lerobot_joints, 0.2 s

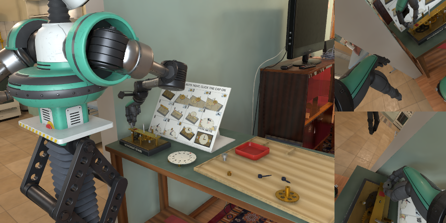R joints 68 2 -97 70 74 -39 -7, 418 195 921, 2 -1 -100, 22 97 0, 13, tips 21 34 124, 23 67 127, 6 56 123, -10 40 59, -21 40 54. L joints -57 20 37 138 45 -53 -8, 230 381 941, 0 1 -100, -100 0 0, 96, tips 15 12 123, 21 -106 124, 4 -106 125, -13 -107 122, -28 -104 102. Torso joints 397. Base. Camera -470 -890 1390, 69 66 -29, 68 -73 -5
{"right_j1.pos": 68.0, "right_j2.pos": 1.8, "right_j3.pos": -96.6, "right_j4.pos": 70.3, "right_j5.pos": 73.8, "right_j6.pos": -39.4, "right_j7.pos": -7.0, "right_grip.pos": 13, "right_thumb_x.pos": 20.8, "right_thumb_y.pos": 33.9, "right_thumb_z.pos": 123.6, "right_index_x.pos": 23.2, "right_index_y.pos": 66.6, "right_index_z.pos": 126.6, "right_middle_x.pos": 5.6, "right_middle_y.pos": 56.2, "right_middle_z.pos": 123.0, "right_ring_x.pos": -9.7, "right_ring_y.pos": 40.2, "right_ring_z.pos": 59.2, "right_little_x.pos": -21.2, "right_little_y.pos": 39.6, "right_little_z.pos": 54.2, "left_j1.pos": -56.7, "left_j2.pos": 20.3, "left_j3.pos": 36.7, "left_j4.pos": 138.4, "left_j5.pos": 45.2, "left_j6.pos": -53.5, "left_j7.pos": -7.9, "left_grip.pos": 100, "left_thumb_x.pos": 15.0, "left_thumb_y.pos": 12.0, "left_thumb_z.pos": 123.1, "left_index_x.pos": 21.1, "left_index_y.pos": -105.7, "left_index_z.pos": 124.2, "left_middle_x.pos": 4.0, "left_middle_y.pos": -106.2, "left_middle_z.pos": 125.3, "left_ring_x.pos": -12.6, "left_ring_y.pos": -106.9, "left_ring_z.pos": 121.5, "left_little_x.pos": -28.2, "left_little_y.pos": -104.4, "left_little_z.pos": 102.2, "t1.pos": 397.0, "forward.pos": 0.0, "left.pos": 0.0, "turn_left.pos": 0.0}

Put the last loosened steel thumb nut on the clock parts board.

{"right_j1.pos": 66.1, "right_j2.pos": -1.5, "right_j3.pos": -91.8, "right_j4.pos": 61.7, "right_j5.pos": 91.1, "right_j6.pos": -46.6, "right_j7.pos": -40.3, "right_grip.pos": 0, "right_thumb_x.pos": 11.8, "right_thumb_y.pos": 47.5, "right_thumb_z.pos": 119.0, "right_index_x.pos": 22.3, "right_index_y.pos": 52.0, "right_index_z.pos": 122.1, "right_middle_x.pos": 6.4, "right_middle_y.pos": 58.5, "right_middle_z.pos": 123.4, "right_ring_x.pos": -9.7, "right_ring_y.pos": 41.2, "right_ring_z.pos": 57.1, "right_little_x.pos": -21.2, "right_little_y.pos": 40.6, "right_little_z.pos": 52.6, "left_j1.pos": -57.1, "left_j2.pos": 20.0, "left_j3.pos": 37.0, "left_j4.pos": 138.6, "left_j5.pos": 45.5, "left_j6.pos": -53.2, "left_j7.pos": -8.2, "left_grip.pos": 100, "left_thumb_x.pos": 15.0, "left_thumb_y.pos": 12.0, "left_thumb_z.pos": 123.1, "left_index_x.pos": 21.1, "left_index_y.pos": -105.7, "left_index_z.pos": 124.2, "left_middle_x.pos": 4.0, "left_middle_y.pos": -106.2, "left_middle_z.pos": 125.3, "left_ring_x.pos": -12.6, "left_ring_y.pos": -106.9, "left_ring_z.pos": 121.5, "left_little_x.pos": -28.2, "left_little_y.pos": -104.4, "left_little_z.pos": 102.2, "t1.pos": 396.8, "forward.pos": -0.2, "left.pos": 0.0, "turn_left.pos": 0.0}
